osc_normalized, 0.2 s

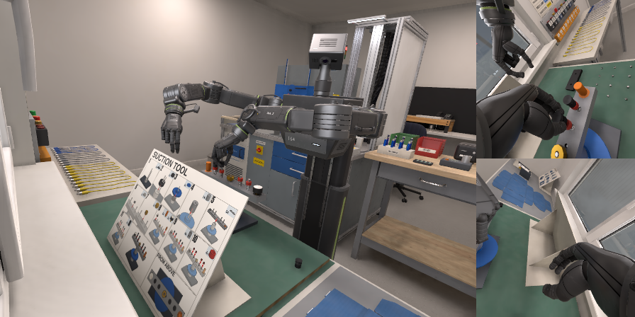R 588 -210 1062, 0 0 -100, 57 82 0, 26, tips 13 20 105, 20 59 106, 5 59 105, -8 34 55, -18 32 50. L 442 -134 1010, -1 -2 -100, -83 55 -1, 10, tips 12 -27 104, 21 -49 106, 5 -49 105, -9 -36 47, -18 -35 42. Base. Camera 998 533 1273, -66 -70 -27, -74 67 8

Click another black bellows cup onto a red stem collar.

[0.000, 0.000, 0.000, 0.000, 0.000, 0.000, 0.36, 0.000, 0.000, 0.000, 0.000, 0.000, 0.000, 0.000, 0.000, 0.000, 0.000, 0.000, 0.000, 0.000, 0.000, 0.000, -0.001, 0.002, -0.019, 0.000, 0.000, 0.000, 1.00, 0.000, 0.000, 0.000, 0.000, 0.000, 0.000, 0.000, 0.000, 0.000, 0.000, 0.000, 0.000, 0.000, 0.000, 0.000, 0.000, 0.000, 0.000]
